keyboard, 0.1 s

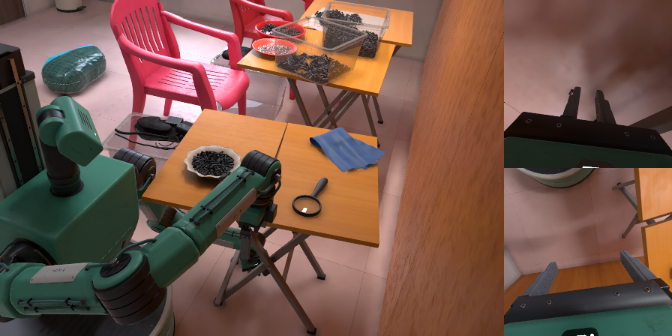R 55 783 794, 0 100 0, 36 0 93, 110. L 97 1398 1214, 6 98 16, -95 11 -28, 26. Camera 1453, 4 58 81, 100 -6 0

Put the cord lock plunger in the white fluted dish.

L> d3 f3 w6 i2 e3 j1
